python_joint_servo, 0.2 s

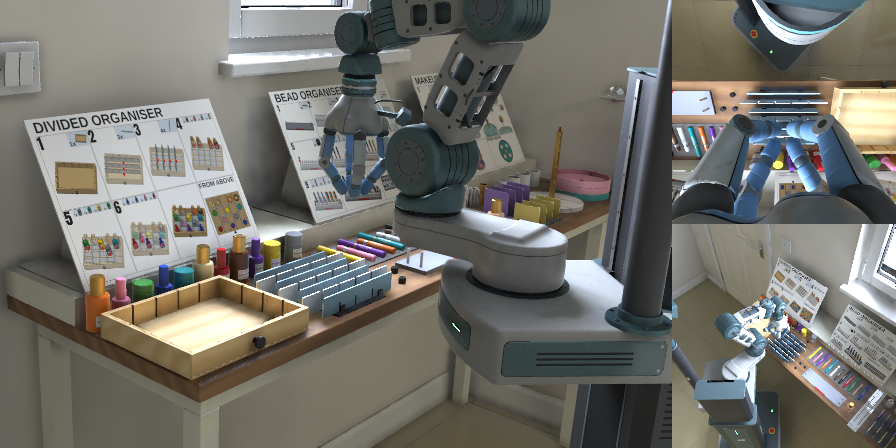R joints 43 10 -33 142 0 71 -52, 285 -248 219, 0 0 -100, 100 -2 0, 17, tips 0 -18 158, 18 0 158, 0 18 158, -18 0 158. Torso joints 589. Base. Camera 512 1222 589, -13 -95 -29, -99 12 5
arm.servo_j([0.746, 0.172, -0.572, 2.479, 0.003, 1.235, -0.905])
arm.gripper.move(0.017)
arm.move_thumb(0.000, -0.018, 0.158)
arm.move_index(0.018, 0.000, 0.158)
arm.move_middle(0.000, 0.018, 0.158)
arm.move_ring(-0.018, 0.000, 0.158)
torso.move(0.589)
base.move(0.000, 0.000, 0.000)

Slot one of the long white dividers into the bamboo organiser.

arm.servo_j([0.747, 0.172, -0.566, 2.494, 0.002, 1.215, -0.904])
base.move(0.000, 0.000, 0.001)
